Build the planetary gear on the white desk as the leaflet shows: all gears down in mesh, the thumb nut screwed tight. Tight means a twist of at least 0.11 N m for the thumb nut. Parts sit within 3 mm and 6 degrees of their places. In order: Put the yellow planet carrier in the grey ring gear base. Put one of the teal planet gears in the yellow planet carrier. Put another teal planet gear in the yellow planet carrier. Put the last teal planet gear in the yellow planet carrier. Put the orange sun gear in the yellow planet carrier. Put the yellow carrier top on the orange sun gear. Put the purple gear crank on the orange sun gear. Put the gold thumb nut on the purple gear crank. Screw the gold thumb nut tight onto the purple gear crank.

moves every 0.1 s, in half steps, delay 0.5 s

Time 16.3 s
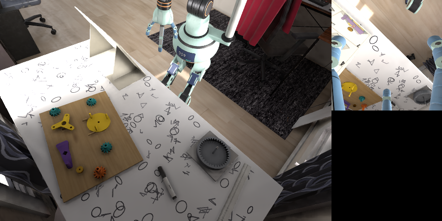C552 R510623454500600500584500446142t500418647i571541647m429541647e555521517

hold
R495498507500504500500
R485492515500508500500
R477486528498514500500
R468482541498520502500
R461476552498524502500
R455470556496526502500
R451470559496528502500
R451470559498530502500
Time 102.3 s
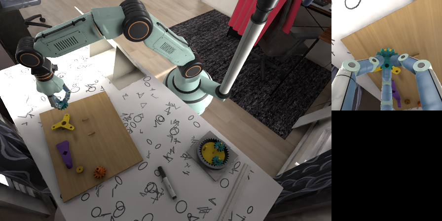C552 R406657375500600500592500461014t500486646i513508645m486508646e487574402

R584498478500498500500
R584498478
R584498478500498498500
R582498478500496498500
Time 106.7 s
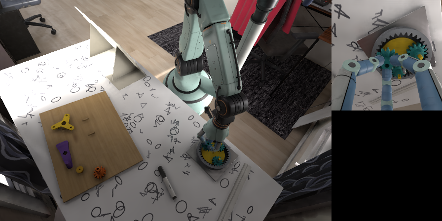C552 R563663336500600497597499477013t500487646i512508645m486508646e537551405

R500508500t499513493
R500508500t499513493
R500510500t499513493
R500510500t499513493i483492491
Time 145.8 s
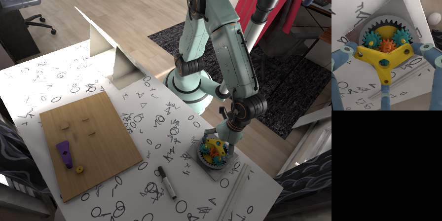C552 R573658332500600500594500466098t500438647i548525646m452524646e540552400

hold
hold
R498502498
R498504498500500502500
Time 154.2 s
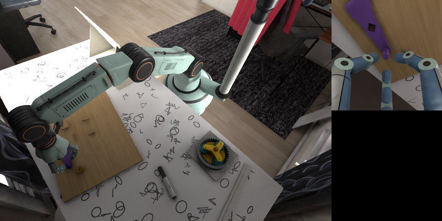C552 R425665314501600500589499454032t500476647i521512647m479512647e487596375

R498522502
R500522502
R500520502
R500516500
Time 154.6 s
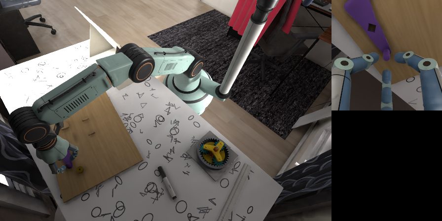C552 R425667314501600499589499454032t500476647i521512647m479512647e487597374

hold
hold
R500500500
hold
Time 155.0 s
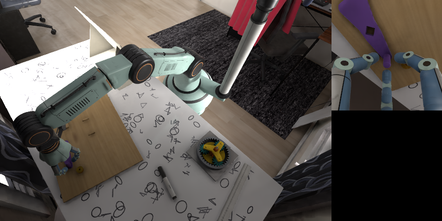C552 R425672315500600500589500453032t500476647i521512647m479512647e487598374

Rt500505500i496497500m505497500
hold
Rt500505500i496497500m505497500
Rt500505500i495498500m505497500
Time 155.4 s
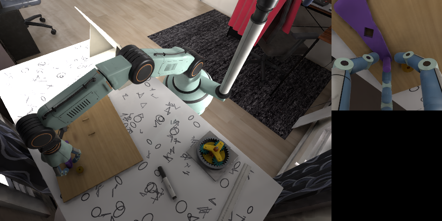C552 R425674315500600500589500453032t500476647i521512647m479512647e487598374

Rt500505500i495498500m505497500
Rt500505500i495498500m505497500
Rt500505500i495497500m505497500
Rt500505500i495497500m505497500
Rt500503498i495497497m506497497
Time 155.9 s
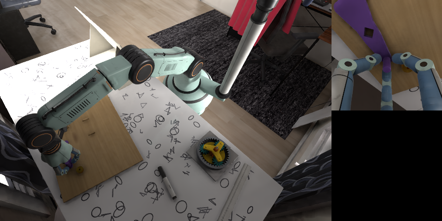C552 R425674315500600500589500453022t500481647i517509647m484509647e487598374

Rt500511494i486491491m515491490
Rt500518488i477486482m524486481
Rt500521487i475485480m526485479
Ri475486481m525486481
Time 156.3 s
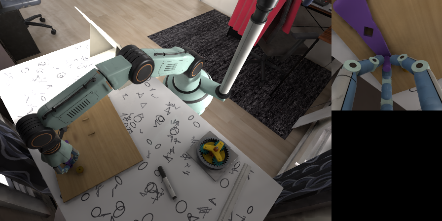C552 R425674315500600500589500453011t500486647i512507647m489507648e487598374

Rt500520488
hold
hold
R500494500
R500490500
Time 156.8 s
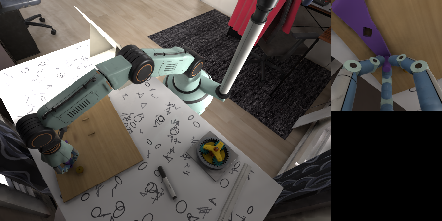C552 R425674315500600500589500453007t500488646i511506646m491505646e487598374

R502488500
R502486502
R502486502
R502486502
R502486502
R502486502
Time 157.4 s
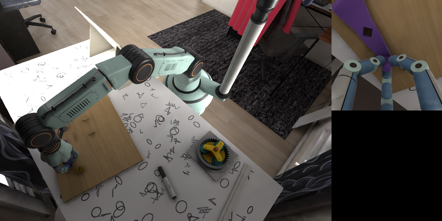C552 R425673314500600500589500453007t500488646i510506646m491506646e487598374

Ri476486482m524485481
hold
hold
R510488501
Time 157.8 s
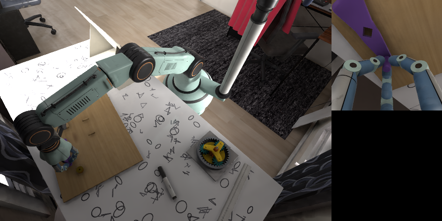C552 R425670315500600500589500453007t500488646i510506646m491506646e488596374

R520476502
R530462503
R537454505
R545448506
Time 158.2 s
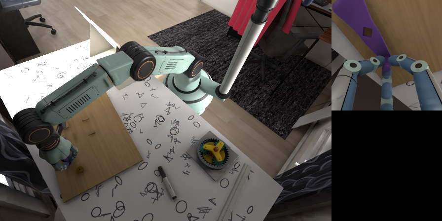C552 R425668315500600500589500453007t500488646i510506646m491505646e488595375

R553450509
R561464508500496500500
R567478506500494498500
R571488505502492498500
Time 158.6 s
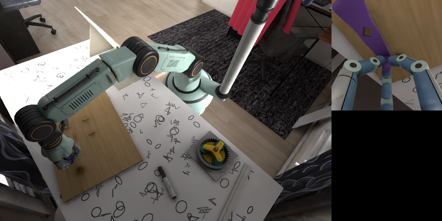C552 R429664315500600500588500453007t500488646i510506646m491505646e491590376

R575494505502492500500
R577498503500492500500
R577500503500492498500
R579500503500492498500
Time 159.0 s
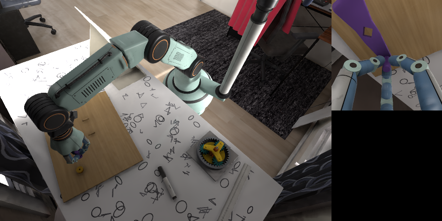C552 R441654317499600500589501454007t500488646i510506646m491505646e499578380

R579500505500494500500
R579500505502494500500
R579500505502492498500
R577500505500492498500
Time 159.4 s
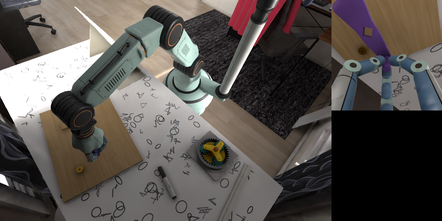C552 R457652318499600500591501460007t500488646i510506646m491505646e509569385

R577500505500492498500
R579500505500492500500m523484481
R579500505500494500500
R579500503500494498500
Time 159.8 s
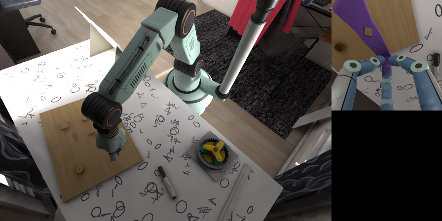C552 R474653319499600500593501464007t500488646i510506646m491505646e517562389

R579500503500492498500
R577500503502492498500
R579498503502492498500
R581498504500492500500
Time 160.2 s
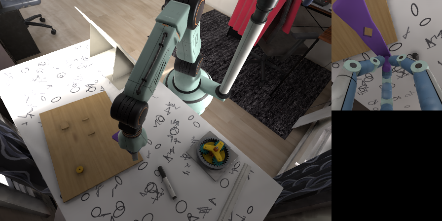C552 R491653320499600500596501470007t500488646i510506646m491505646e524557394

R581498504500492500500
R579498505500492498500
R577498503500494498500
R575496503500494498500
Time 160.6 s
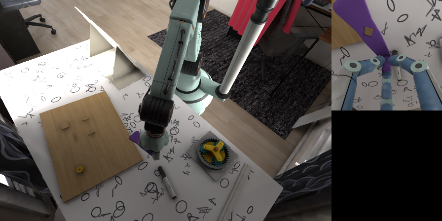C552 R508653321500600500597500475007t500488646i510506646m490505646e529555398

R575496503500492498500
R579498503500492498500
R579500503500492498500
R579500505502492500500
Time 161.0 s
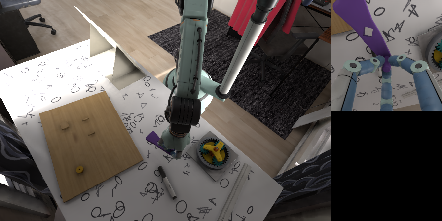C552 R526652322499600500598501481007t500488646i510506646m490505646e532553401

R581500504502492500500
R579498503500492498500
R576498501500492498500
R578500501500494498500
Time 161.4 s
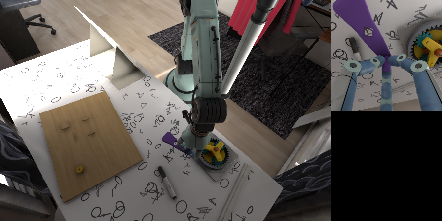C552 R542652323500600500599500486007t500488646i510506646m490505646e535552402

R577502503500494498500
R577502503500492498500
R573504503500492498500
R560510502500494498500
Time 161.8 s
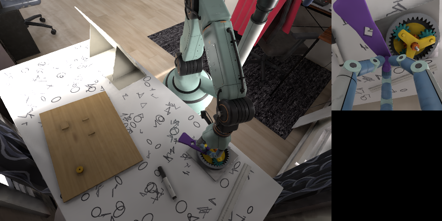C552 R560652324499600500600501492007t500488646i510506646m490505646e538553400

R544516502500496500500
R526522502
R510524499
R502516500
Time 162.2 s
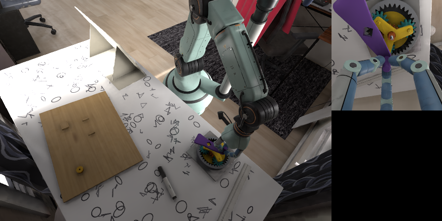C552 R576652325500600500600500498007t500488646i510506646m490505646e542554396

hold
hold
hold
R498502502500498500500
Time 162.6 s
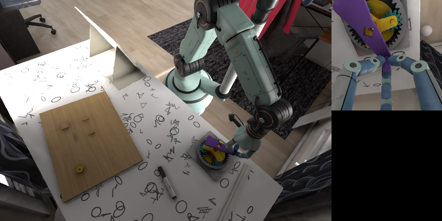C552 R587655325499600500600501501007t500488646i510506646m490505646e546555392

R496504502
R496504502500498500500
R496504502
R498504502
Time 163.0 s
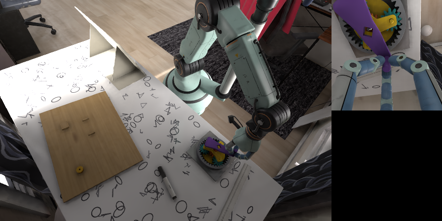C552 R587657325500600500600500501007t500488646i510506646m490505646e547556392

R500506500
R500508500
R500506500
R500504500
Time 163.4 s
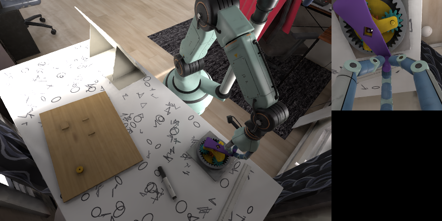C552 R586658326500600500600500502007t500488646i510506646m490505646e546556392

hold
Ri477485482m523484482
hold
hold
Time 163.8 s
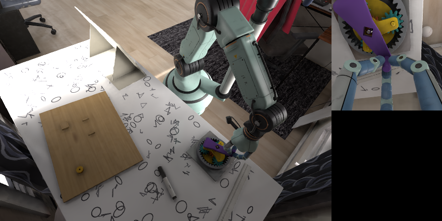C552 R586659326500600500600500502007t500488646i510506646m490505646e546556391

R500500502500496500500
R500500504500494500500
R502502504500492500500
R502502504500492500500
R500502502
hold
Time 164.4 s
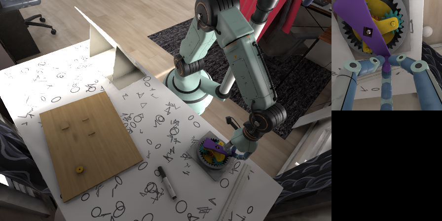C552 R586660326500600500600500502007t500488646i510506646m490505646e547556391

R500504500
R500506500
R500506500
R500504500
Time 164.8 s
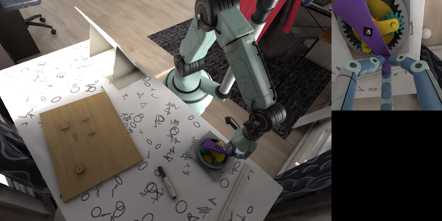C552 R587660326500600500600500508007t500488646i510506646m490505646e546556392

R500506500
R500500500
hold
R498498500
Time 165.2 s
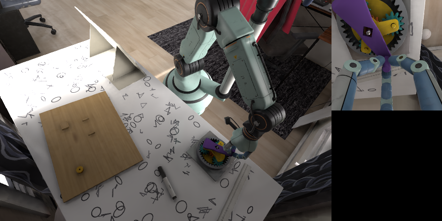C552 R586661327500600500600500508007t500488646i510506646m490505646e547556391

hold
hold
hold
R500498500500500498500
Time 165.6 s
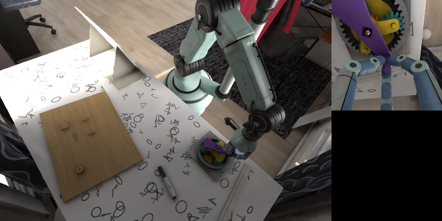C552 R587661326500600500600500508007t500488646i510506646m490505646e547556391

R498496500498500496500
R498496500495500494500
R500496500495500494500
hold
hold
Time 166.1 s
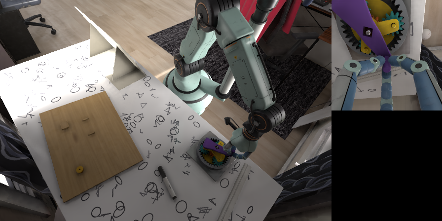C552 R587661326500600500600500508007t500488646i510506646m490505646e547556391

hold
hold
hold
hold
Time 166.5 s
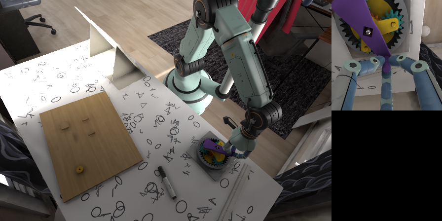C552 R586660326504600497600497508007t500488646i510506646m490505646e545555393

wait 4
R500502500
R500504500
hold
R500502500
R500502502
hold
R500500500
hold
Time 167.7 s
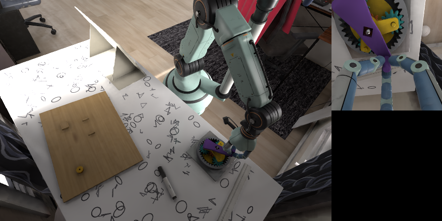C552 R587661326504600497600497508007t500488646i510506646m490505646e545555393

hold
hold
R500502500i478484483m524485481
R500504500
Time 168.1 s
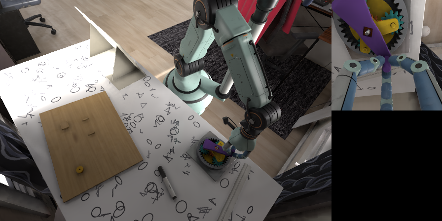C552 R586661327504600497600497508007t500488646i510506646m490505646e545555393

R500506498
hold
R502502498
R500502500
R500502500
hold
R500500500502498500500
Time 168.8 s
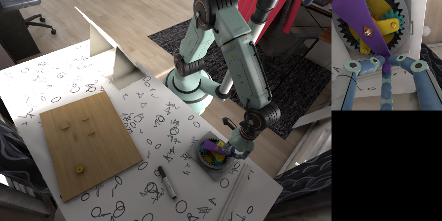C552 R586662326504600497600497508007t500488646i510506646m490505646e545555392

hold
R500500500500500500500
hold
hold
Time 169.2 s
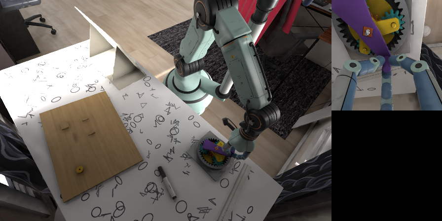C552 R587662326504600497600497508007t500488646i510506646m490505646e546556392

hold
Rt500514493i485489490m516489489
Rt500503499i496497498m504497498
Rt500498500i501501500m499501500
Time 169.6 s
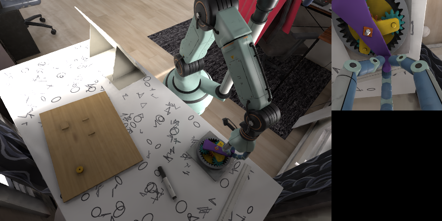C552 R587662326504600498600497509007t500488646i510506646m490505646e546556392

Rt500497500i503502500m497502500
Rt500494499i505503499m493504499
Rt500490500i509505500m490506499
Rt500493500i507504500m492505500
Ri504502501m496503501
hold
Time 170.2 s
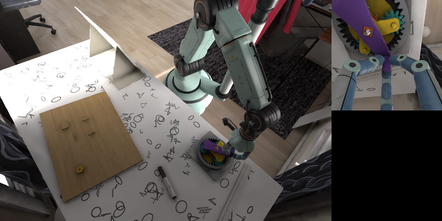C552 R587662326504600498600497509011t500486646i512507646m489506647e546556392

hold
R500494500
R500484500t500499501i501501500m499500500
R498474500
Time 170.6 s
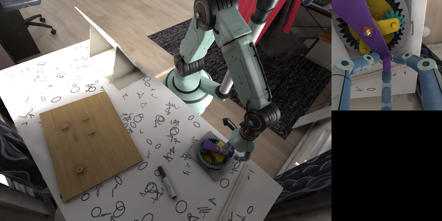C552 R587662326504600498600497509030t500477646i519511646m480511646e546556392

R496470500t500496501i504502500m497502500
R496468498502500504500
R496468498505500506500t500496500i504502500m496502500
R496476498503500506500
R494482499502500504500
